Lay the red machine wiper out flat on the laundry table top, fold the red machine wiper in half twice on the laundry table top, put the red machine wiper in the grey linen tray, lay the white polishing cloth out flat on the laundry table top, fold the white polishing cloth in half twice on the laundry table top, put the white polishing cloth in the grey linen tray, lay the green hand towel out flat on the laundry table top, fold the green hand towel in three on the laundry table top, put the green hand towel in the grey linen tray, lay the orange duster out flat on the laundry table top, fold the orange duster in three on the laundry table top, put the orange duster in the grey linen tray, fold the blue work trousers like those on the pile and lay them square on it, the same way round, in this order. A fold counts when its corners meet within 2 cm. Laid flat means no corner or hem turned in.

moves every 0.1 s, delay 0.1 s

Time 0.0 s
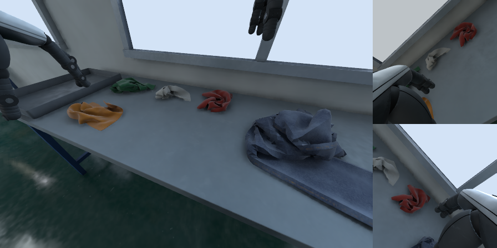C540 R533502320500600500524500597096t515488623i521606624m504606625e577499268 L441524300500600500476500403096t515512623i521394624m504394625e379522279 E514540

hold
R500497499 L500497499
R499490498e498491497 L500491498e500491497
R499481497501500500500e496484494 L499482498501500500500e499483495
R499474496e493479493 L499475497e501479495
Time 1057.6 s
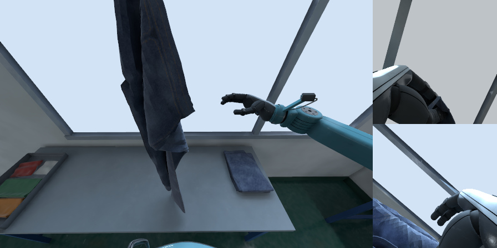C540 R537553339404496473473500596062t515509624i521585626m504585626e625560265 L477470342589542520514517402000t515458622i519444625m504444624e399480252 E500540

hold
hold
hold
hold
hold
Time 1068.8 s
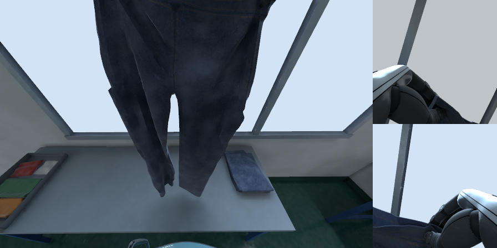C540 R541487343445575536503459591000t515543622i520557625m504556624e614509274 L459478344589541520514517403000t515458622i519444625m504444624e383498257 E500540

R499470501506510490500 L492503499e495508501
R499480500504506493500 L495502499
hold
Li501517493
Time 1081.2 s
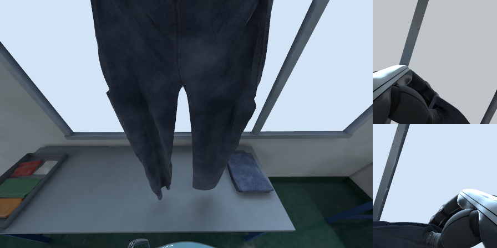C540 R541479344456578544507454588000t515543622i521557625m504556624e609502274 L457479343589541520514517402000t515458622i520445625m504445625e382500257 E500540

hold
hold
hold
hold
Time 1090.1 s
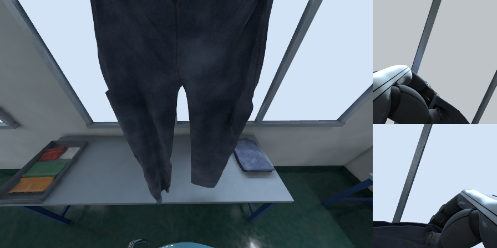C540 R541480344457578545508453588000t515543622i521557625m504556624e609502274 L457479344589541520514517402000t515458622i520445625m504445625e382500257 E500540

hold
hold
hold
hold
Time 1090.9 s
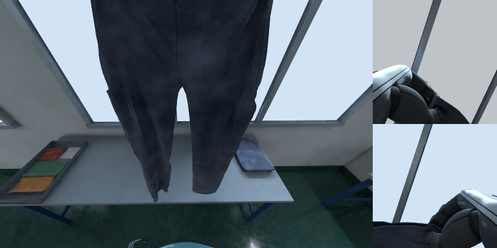C540 R541480344457578545508453588000t515543622i521557625m504556624e609502274 L457479344589541520514517402000t515458622i520445625m504445625e382500257 E500540

hold
hold
hold
hold
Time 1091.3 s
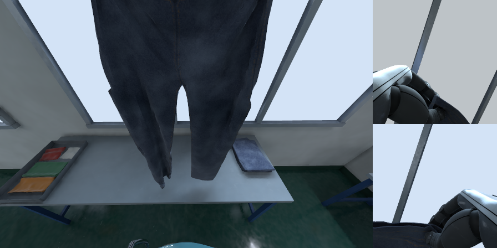C540 R541480344457578545508453588000t515543622i521557625m504556624e609502274 L457479344589541520514517402000t515458622i520445625m504445625e382500257 E500540

hold
hold
hold
hold
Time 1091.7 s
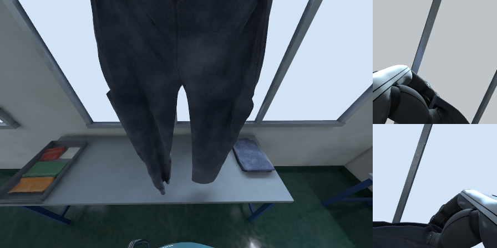C540 R541480344457578545508453588000t515543622i521557625m504556624e609502274 L457479344589542520514517402000t515458622i520445625m504445625e382500257 E500540

hold
hold
hold
hold
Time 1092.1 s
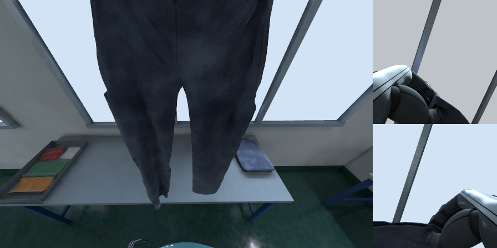C540 R541480344457578545508453588000t515543622i521557625m504556624e609502274 L457479344589541520514517402000t515458622i520445625m504445625e382500257 E500540

hold
hold
hold
hold
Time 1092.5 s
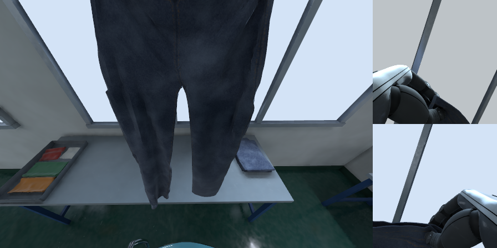C540 R541480344457578545508453588000t515543622i521557625m504556624e609502274 L457479344589541520514517402000t515458622i520445625m504445625e382500257 E500540

hold
hold
hold
hold
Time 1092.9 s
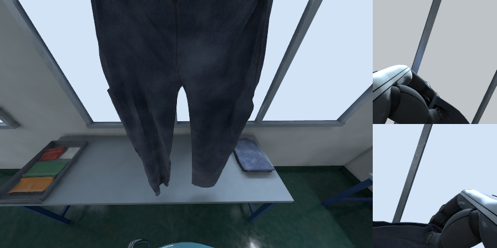C540 R541480344457578545508453588000t515543622i521557625m504556624e609502274 L457479344589541520514517402000t515458622i520445625m504445625e382500257 E500540

hold
hold
hold
R500502489497499503500 L500502489499500500500
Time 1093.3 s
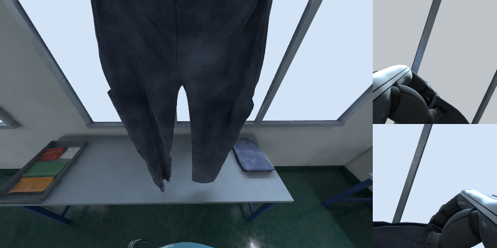C540 R541480344457578545508453588000t515543622i521557625m504556624e609502274 L457479344589541520514517402000t515458622i520445625m504445625e382500257 E500540

R501505479494498506500 L500505479498500501500e490509491
R501506474493498507500 L500507473497500501500e488513491
R501506474493498507500 L499507473497500501500e489513492
R501506475493497507500 L499506475498500502500e490512492
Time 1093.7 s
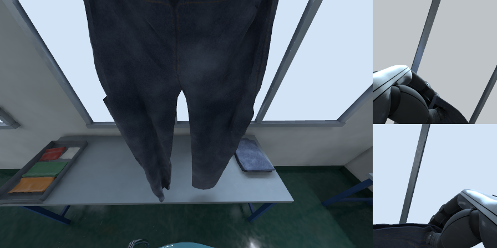C540 R541482336450578538509461592000t515543622i521557625m504556624e612504272 L457482336588543519514515402000t515458622i520445625m504445625e378503255 E500540

R501506476493497507500 L499506476498500502500e491511493
R501507476493497506500 L501507476497500501500e492510492
R502507476493497506500 L501507475497500501500e493509492
R502507476493497507500 L501506474497500501500e494510493
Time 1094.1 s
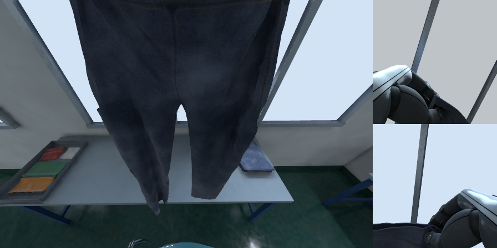C540 R541486324440575527508472596000t515543622i520557625m504556624e618507267 L457485324588545518514511402000t515458622i520445625m504445625e374509250 E500540

R501508477493498507500 L501507476497500502500e494511496
R501519485495499504500 L501518484e493515497
R501530494 L500529494
R500536500 L500537499500500500500
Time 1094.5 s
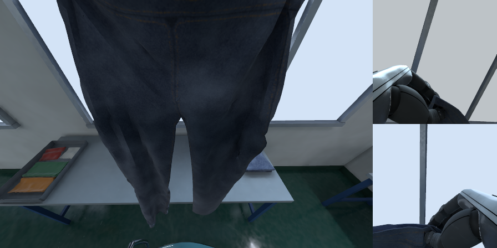C540 R541493318435573521508479597000t515543622i520557625m504556624e622513264 L458493317587547517514509401000t515458622i520445625m504445625e371514249 E500540

R500537500 L500538501
R500537499 L501537499
R500537497 L502536497
R501537497e511516485 L501536498
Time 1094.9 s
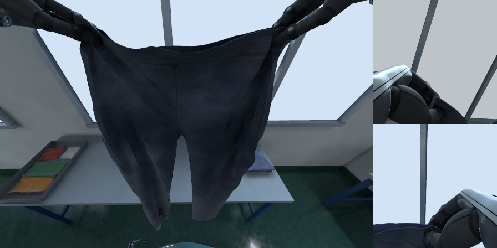C540 R541509317435573521508479597000t515543622i520557625m504556624e627521260 L458509317587546517515509401000t515458622i520445625m504445625e368523246 E500540

R501537498 L500537499
R501537499 L499537499
R501535502 L499535501
R500524515502500499500 L499525514501500502500
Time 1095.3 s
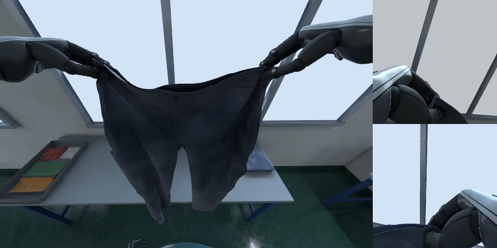C540 R541523317435573521508479597000t515543622i520557625m504556624e630526256 L458522317587546517514509401000t515458622i520445625m504445625e366529243 E500540

R500511530504500499500 L500512529504499503500e504490514
R500505538504501498500 L500505539505498503500e506483520
R500505539504501498500 L500504541505498503500
R500505538505502498500 L500505540504498503500
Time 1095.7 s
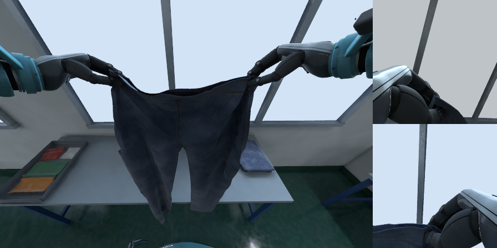C540 R541530331437573525508474596000t515543622i520557625m504556624e629529261 L458530331585549521515516402000t515458622i520445625m504445625e368527250 E500540

R500504537505502498500 L500503538505498503500
R500504537505501498500 L499502538505498504500
R500504537505501498500 L498503538505498504500e512490522
R500503538506502498500 L499503538505498503500e513491522
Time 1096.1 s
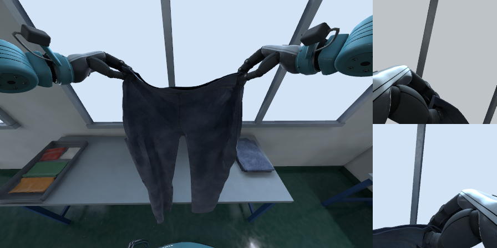C540 R541532348440574531508467594000t515543622i521557625m504556624e624530270 L458531348582552526516523404000t515458622i520445625m504445625e372523260 E500540

R500503538505502498500 L500502537506498503500e513493522
R500504535505501498500 L500504534505498503500
R500507532505501499500 L499508531505498503500
R500508530505502499500 L499508529505497502500
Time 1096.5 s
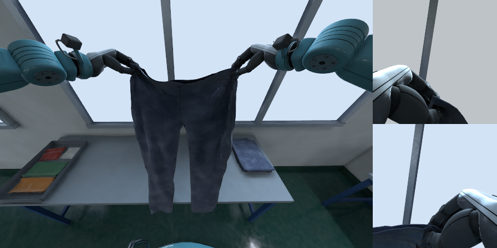C540 R541534363443573537509461591000t515543622i521557625m504556624e619531277 L458534363579553531517530406000t515458622i520445625m504445625e378521269 E500540

R500508530504502499500e489502514 L499508529505497502500
R500508531504502499500e488501514 L499507530504497503500
R499508531504502499500 L499508531504497503500
R499509531504502498500 L499508530505497503500
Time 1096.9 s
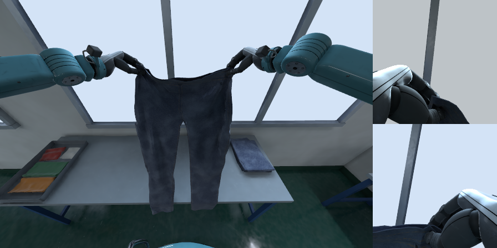C540 R541538375445572542510456589000t515543622i521557625m504556624e616531282 L458537374576554537519536409000t515458622i520444625m504445625e381522276 E500540

R500507530505501498500 L499507530505497503500
R500506529505501499500 L499507530504497503500
R501506529504502499500 L499507530504497503500
R501507529504502499500 L500507530505497503500
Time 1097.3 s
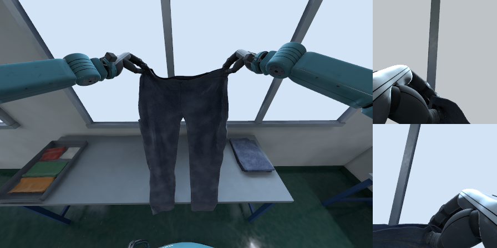C540 R540541388447571547510451587000t515543622i521557625m504556624e609534288 L457541388572555543521542412000t515458622i520445625m504445625e388526284 E500540

R500507527504502499500 L500506528505498502500
R500504517503501499500 L499503518503498501500
L499500507
R501499499
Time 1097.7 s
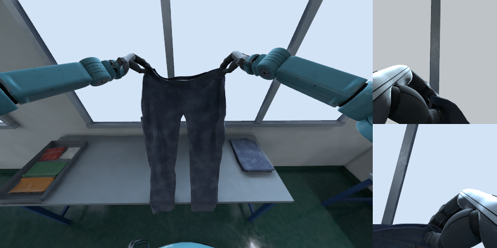C540 R540544397449570550511447584000t515543622i521557625m504556624e603536293 L457543397570554547522547414000t515458622i520445625m504445625e394529290 E500540

hold
hold
hold
hold
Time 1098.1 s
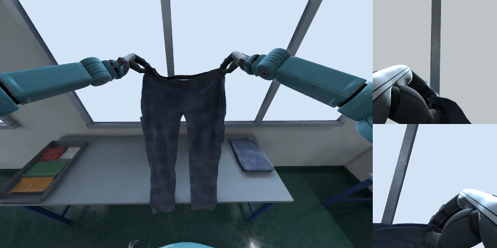C540 R540544398449570550511447584000t515543622i521557625m504556624e603536293 L457543398569554548522547415000t515458622i520445625m504445625e395530291 E500540

hold
hold
hold
hold
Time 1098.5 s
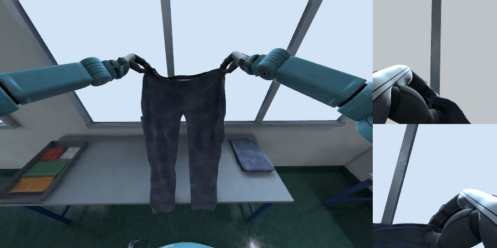C540 R540544398449570550511447584000t515543622i521557625m504556624e603536293 L457543398569554548522547415000t515458622i520445625m504445625e395530291 E500540

hold
hold
hold
hold
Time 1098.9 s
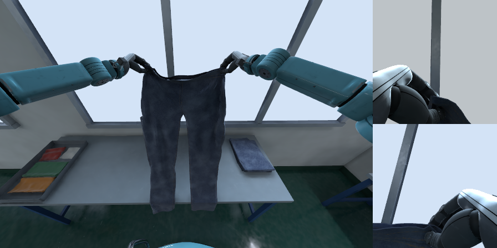C540 R540544398449570550511447584000t515543622i521557625m504556624e603536293 L457543398569554548522547415000t515458622i520445625m504445625e395530291 E500540

hold
L500499499
hold
hold
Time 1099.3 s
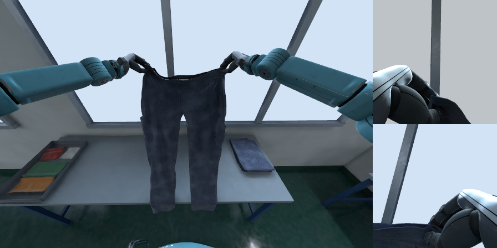C540 R540544398449570550511447584000t515543622i521557625m504556624e603536293 L457543398569554548522547415000t515458622i520445625m504445625e395530291 E500540

hold
hold
hold
hold
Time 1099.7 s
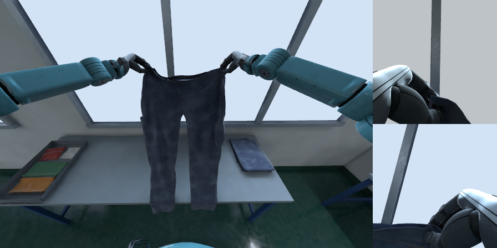C540 R540544398449570550511447584000t515543622i521557625m504556624e603536293 L457543398569554548522547415000t515458622i520445625m504445625e395530291 E500540

hold
hold
hold
hold
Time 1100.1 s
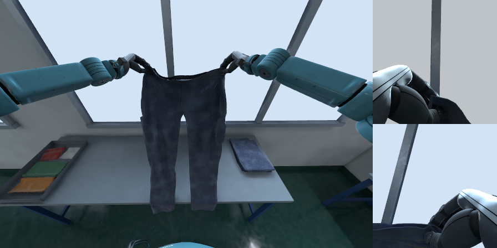C540 R540544398449570550511447584000t515543622i521557625m504556624e603536293 L457543398569554548522547415000t515458622i520445625m504445625e395530291 E500540

hold
hold
hold
hold
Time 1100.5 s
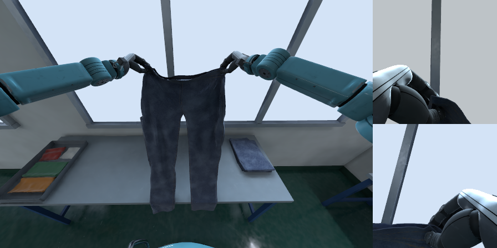C540 R540544398449570550511447584000t515543622i521557625m504556624e603536293 L457543398569554548522547415000t515458622i520445625m504445625e395530291 E500540

hold
hold
hold
hold
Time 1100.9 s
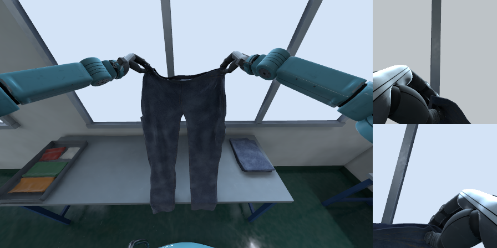C540 R540544398449570550511447584000t515543622i521557625m504556624e603536293 L457543398569554548522547415000t515458622i520445625m504445625e395530291 E500540

hold
hold
hold
hold
hold
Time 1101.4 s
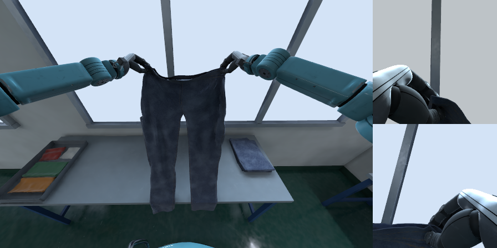C540 R540544398449570550511447584000t515543622i521557625m504556624e603536293 L457543398569554548522547415000t515458622i520445625m504445625e395530291 E500540

hold
hold
hold
R500502507501502500500e495498503 L500502507500499501500
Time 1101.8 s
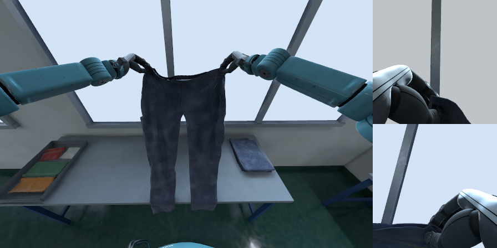C540 R540544398449570550511447584000t515543622i521557625m504556624e603536293 L457543398569554548522547415000t515458622i520445625m504445625e395530291 E500540

R501504515501503500500 L500505515501497502500
R500506519501503500500 L500506519501496502500
R500506519502504500500 L500507519501495501500
R500507519502504500500 L500506519501495501500
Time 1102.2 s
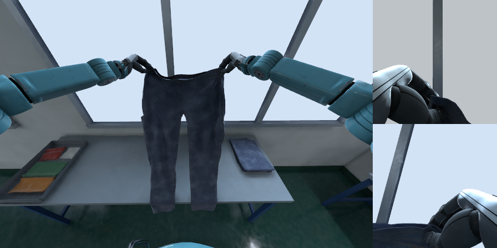C540 R540546405451569554515446583000t515543622i521557625m504556624e597537297 L457545405566555551525548416000t515458622i520445625m504445625e400532295 E500540

R500506518502504500500 L500506518501495501500
R500505518501504499500 L500505518501496502500
R500506517501504499500 L500506517501496502500
R500503511 L500502511
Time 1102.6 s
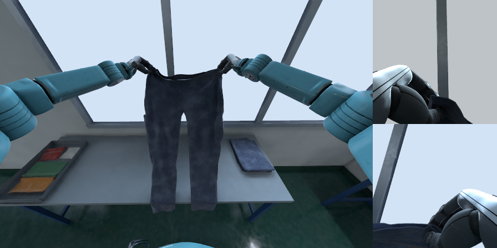C540 R540549412455569557518445581000t515543622i521557625m504556624e592538300 L457548412562556555529549418000t515458622i520445625m504445625e406534298 E500540

hold
hold
hold
hold
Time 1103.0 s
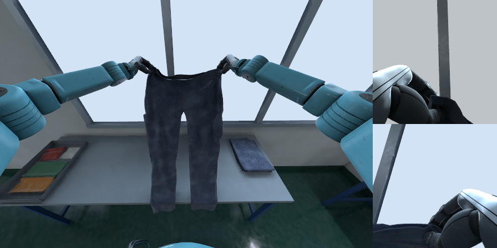C540 R540550414455568558519444581000t515543622i521557625m504556624e588539301 L457549414561556556530550419000t515458622i520445625m504445625e409535300 E500540

hold
hold
hold
hold
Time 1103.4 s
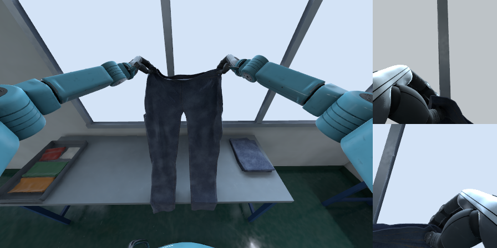C540 R540550414455568558519444581000t515543622i521557625m504556624e588539301 L457549414561556556530550419000t515458622i520445625m504445625e409535300 E500540

hold
hold
hold
hold
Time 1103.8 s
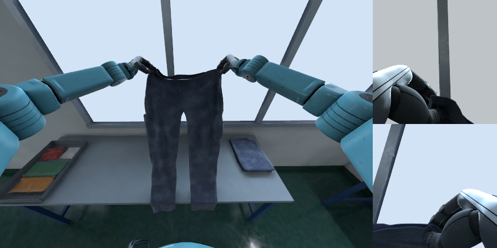C540 R540550414455568558519444581000t515543622i521557625m504556624e588539301 L457549414561556556530550419000t515458622i520445625m504445625e409535300 E500540

hold
hold
hold
hold
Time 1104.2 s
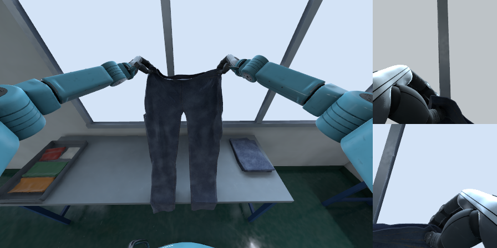C540 R540549414455568558519444581000t515543622i521557625m504556624e589539301 L457549414561556556530550419000t515458622i520445625m504445625e409535300 E500540

hold
hold
hold
hold
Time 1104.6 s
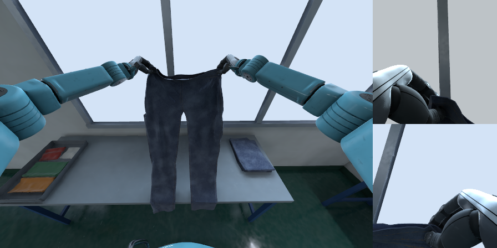C540 R540550414455568558519444581000t515543622i521557625m504556624e588539301 L457549414561556556530550419000t515458622i520445625m504445625e409535300 E500540

hold
hold
hold
hold
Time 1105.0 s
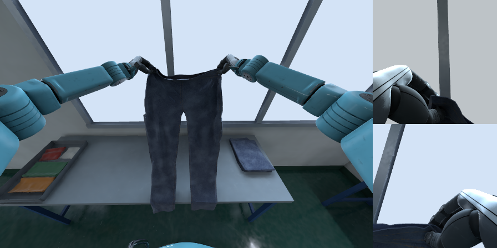C540 R540550414455568558519444581000t515543622i521557625m504556624e588539301 L457549414561556556530550419000t515458622i520445625m504445625e409535300 E500540

hold
hold
hold
hold
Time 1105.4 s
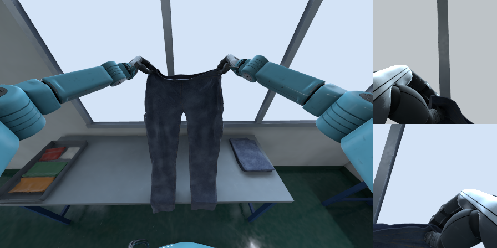C540 R540550414455568558519444581000t515543622i521557625m504556624e588539301 L457549414561556556530550419000t515458622i520445625m504445625e409535300 E500540

hold
hold
hold
hold
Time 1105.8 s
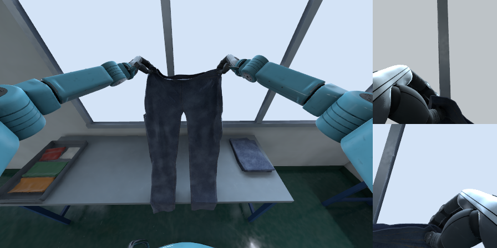C540 R540550414455568558519444581000t515543622i521557625m504556624e588539301 L457549414561556556530550419000t515458622i520445625m504445625e409535300 E500540

hold
hold
hold
hold
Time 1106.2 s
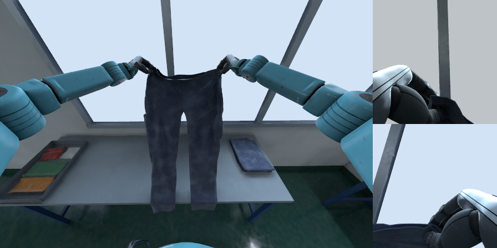C540 R540550414455568558519444581000t515543622i521557625m504556624e588539301 L457549414561556556530550419000t515458622i520445625m504445625e409535300 E500540

hold
hold
B508500500
B523500501
